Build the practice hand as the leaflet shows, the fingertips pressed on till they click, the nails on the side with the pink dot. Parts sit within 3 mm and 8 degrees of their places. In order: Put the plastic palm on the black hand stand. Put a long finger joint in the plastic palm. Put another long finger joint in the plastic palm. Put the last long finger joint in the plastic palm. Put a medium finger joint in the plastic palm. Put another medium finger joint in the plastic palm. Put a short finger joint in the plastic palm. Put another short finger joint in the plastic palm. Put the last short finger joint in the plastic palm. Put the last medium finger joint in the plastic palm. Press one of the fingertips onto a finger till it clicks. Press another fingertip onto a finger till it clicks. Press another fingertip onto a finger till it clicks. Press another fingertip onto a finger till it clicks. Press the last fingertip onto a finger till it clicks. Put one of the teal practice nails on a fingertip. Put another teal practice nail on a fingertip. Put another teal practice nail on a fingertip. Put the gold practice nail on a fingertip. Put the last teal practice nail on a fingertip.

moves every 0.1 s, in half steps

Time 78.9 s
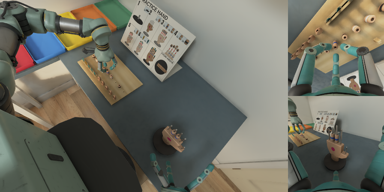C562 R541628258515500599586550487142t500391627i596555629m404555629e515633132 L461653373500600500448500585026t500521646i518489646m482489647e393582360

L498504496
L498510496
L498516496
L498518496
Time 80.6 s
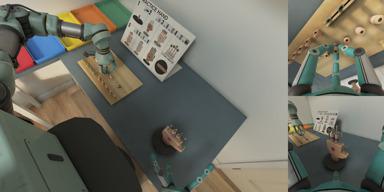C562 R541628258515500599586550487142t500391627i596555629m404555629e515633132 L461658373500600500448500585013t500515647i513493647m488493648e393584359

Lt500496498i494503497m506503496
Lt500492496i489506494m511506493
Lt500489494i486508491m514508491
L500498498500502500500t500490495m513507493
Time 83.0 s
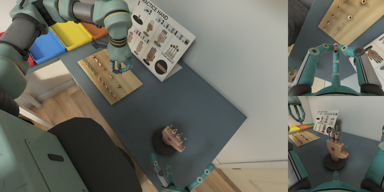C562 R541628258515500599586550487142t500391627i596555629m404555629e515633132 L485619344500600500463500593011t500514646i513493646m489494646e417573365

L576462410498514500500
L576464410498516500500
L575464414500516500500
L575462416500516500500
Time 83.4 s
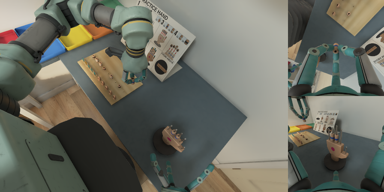C562 R541628258515500599586550487142t500391627i596555629m404555629e515633132 L500612328500600500473500596011t500514646i513493646m489494646e438570364

L575464416500516500500
L575468416500516500500
L575472414500514500500
L574476410498514500500
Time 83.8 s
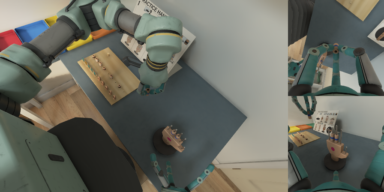C562 R541628258515500599586550487142t500391627i596555629m404555629e515633132 L514607312499600500482500598011t500514646i513493646m489494646e460565357

L572478408498514498500
L570482410500516498500
L567486416500516498500
L565488420500514498500
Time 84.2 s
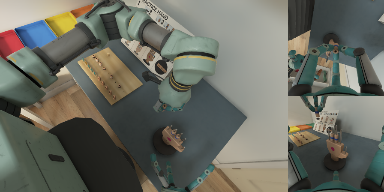C562 R541628258515500599586550487142t500391627i596555629m404555629e515633132 L528604296499600500492500600011t500514646i513493646m489494646e479562346

L563492426498514498500
L560494432500512498500
L554496437500512498500
L550496441500510498500
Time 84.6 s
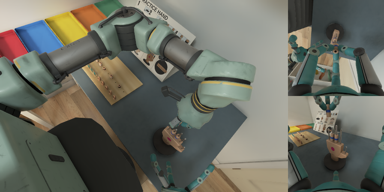C562 R541628258515500599585550487142t500391627i596555629m404555629e514633132 L540603283500600500501500600011t500514646i513493646m489494646e491560333

L543496447498510500500
L539500454500508500500
L530508462500506498500
L522516469500504498500
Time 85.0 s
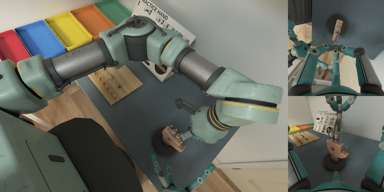C562 R541628258515500599586550487142t500391627i596555629m404555629e514633132 L547605274500600500505500600011t500514646i513493646m489494646e498558324

L511520483
L504522492
L498518500e502526500
Re504500500 L496512502
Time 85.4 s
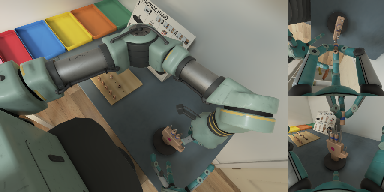C562 R541628258515500599586550487142t500391627i596555629m404555629e514633132 L549609273500600500506500600011t500514646i513493646m489494646e500562322

hold
hold
hold
Li489505494m508503496
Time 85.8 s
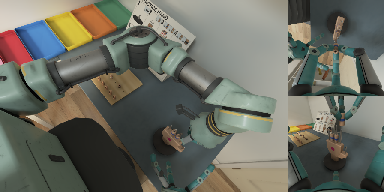C562 R541628258515500599586550487142t500391627i596555629m404555629e515633132 L549609273500600500506500600011t500514646i513493646m489494646e500563322

hold
hold
hold
L496498502
L494498502
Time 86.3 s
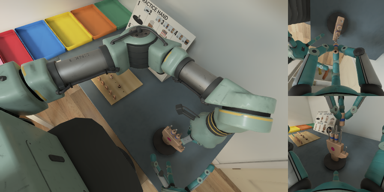C562 R541628258515500599586550487142t500391627i596555629m404555629e514633132 L549609273500600500506500600011t500514646i512493646m489494646e500563322

hold
L496498502
L496498502
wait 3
L496500502
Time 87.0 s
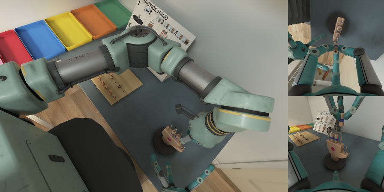C562 R541628258515500599586550487142t500391627i596555629m404555629e515633132 L548609273500600500506500600011t500514646i512493646m489494646e500564322

L496504502
L498506502
L498506502
L498506502
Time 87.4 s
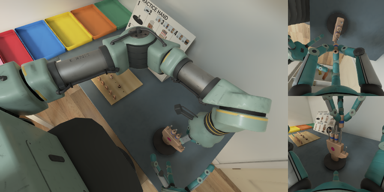C562 R541628258515500599586550487142t500391627i596555629m404555629e515633132 L548611274500600500506500600011t500514646i512493646m489494646e499565323

L498506500
L498506500
L498504500
L496504500
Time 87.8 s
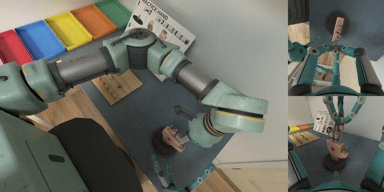C562 R541628258515500599586550487142t500391627i596555629m404555629e515633132 L548612274500600500506500600011t500514646i512493646m489494646e499566323

L496504500
L496506500
L496508500
L498508500
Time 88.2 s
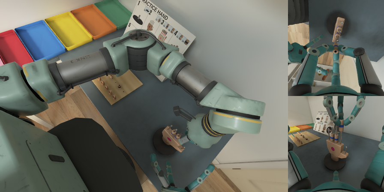C562 R541628258515500599586550487142t500391627i596555629m404555629e515633132 L548614274500600500506500600011t500514646i512493646m489494646e499567323

L498510500
L498510502
L498510502
L496508502
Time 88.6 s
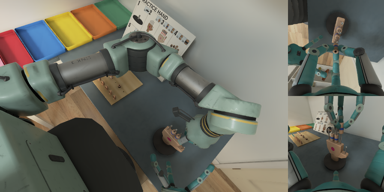C562 R541628258515500599586550487142t500391627i596555629m404555629e515633132 L549616274500600500506500600011t500514646i512493646m489494646e499568323

L496508500
L496510500
L498510500
L498508500
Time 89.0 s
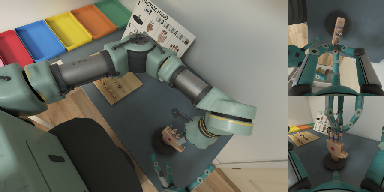C562 R541628258515500599586550487142t500391627i596555629m404555629e515633132 L548619274500600500506500600011t500514646i512493646m489494646e499570323

L498508500
L496508500
L496508500
L496508500i490507494m508502496
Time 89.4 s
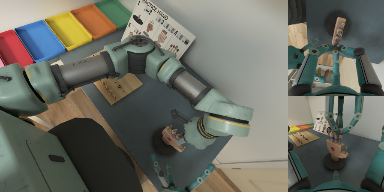C562 R541628258515500599586550487142t500391627i596555629m404555629e515633132 L548621274500600500506500600011t500514646i512493646m489494646e499571323

L496508500
hold
L496500500
hold
L496498500
hold
Lt500496498i492505496m506502498
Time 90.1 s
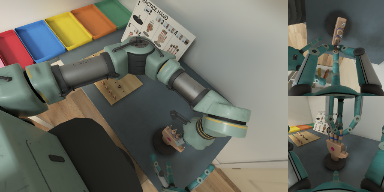C562 R541628258515500599586550487142t500391627i596555629m404555629e514633132 L548622273500600500506500600011t500514646i512493646m489493646e499572323

Lt500498499i497502498m502501499
Lt500501500i501500500m499500500
Lt500502500i502499500m498499500
Lt500503500i503498500m497498500
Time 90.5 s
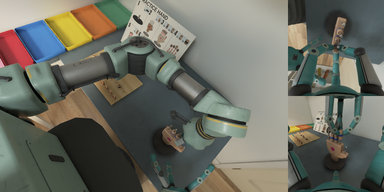C562 R541628258515500599586550487142t500391627i596555629m404555629e515633132 L548622274500600500506500600014t500515646i514492646m487493646e499573323

Lt500503500
hold
Lm498498500
Lt500501500i501499500m498499500
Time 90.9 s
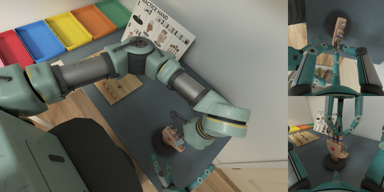C562 R541628258515500599586550487142t500391627i596555629m404555629e515633132 L548622274500600500506500600020t500518646i516491646m485491646e499572323

Lt500501500m498499500
hold
Lt500501500
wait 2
L498492500t500502500i502499500m498499500
L498484502
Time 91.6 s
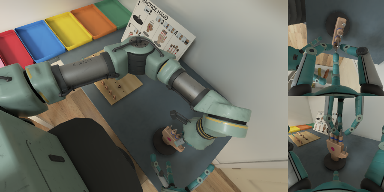C562 R541628258515500599586550487142t500391627i596555629m404555629e515633132 L548621274500600500506500600024t500520646i518490646m483490646e499572323

L496472502
L494462500
L494448500
L492440506
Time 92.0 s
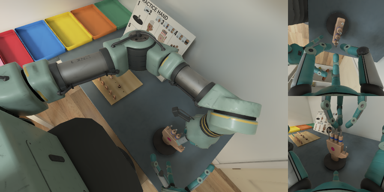C562 R541628258515500599586550487142t500391627i596555629m404555629e514633132 L548614274500600500506500600027t500521646i519489646m481489646e499568323

L474448526500502500500
L455464551
L436484570500504500500
L425496578500504500500
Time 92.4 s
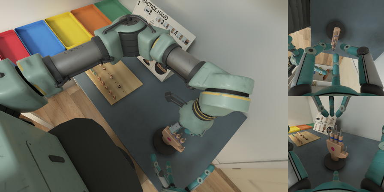C562 R541628258515500599586550487142t500391627i596555629m404555629e515633132 L540608283500600500508500600027t500521646i519489646m481489646e493563331

L423506579500506500500
L423508579
L425514580500504500500
L423518579500504500500e416522565
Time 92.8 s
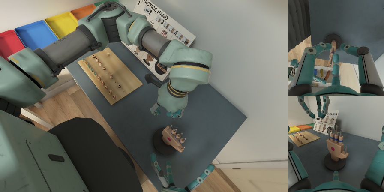C562 R541628258515500599586550487142t500391627i596555629m404555629e515633132 L526611299501600500511500599027t500521646i519489646m481489646e479565346

L425522580500506502500
L427522580500506502500
L431522582
L431524582500504500500
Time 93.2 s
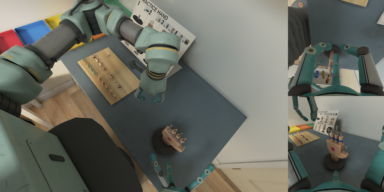C562 R541628258515500599586550487142t500391627i596555629m404555629e515633132 L512615314500600499514501599027t500521646i519489646m481489646e461568357

L427528584500504500500
L423530583500506500500
L421528583
L421524581502504500500
